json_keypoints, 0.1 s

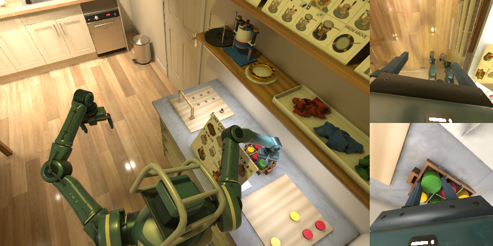R 325 -608 81, 0 0 -100, 51 86 0, 48. L 530 262 417, 0 0 -100, 0 -100 0, 110. Base. Camera -180 13 1274, 60 -15 -79, -23 -97 1
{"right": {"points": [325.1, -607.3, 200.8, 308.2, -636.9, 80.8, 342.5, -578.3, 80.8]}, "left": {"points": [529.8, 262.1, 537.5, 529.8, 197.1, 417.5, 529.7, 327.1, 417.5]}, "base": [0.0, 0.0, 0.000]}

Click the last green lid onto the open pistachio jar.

{"right": {"points": [324.8, -606.5, 200.8, 304.1, -642.5, 80.8, 346.0, -571.0, 80.8]}, "left": {"points": [529.9, 261.9, 537.6, 529.9, 196.9, 417.6, 529.9, 326.9, 417.6]}}
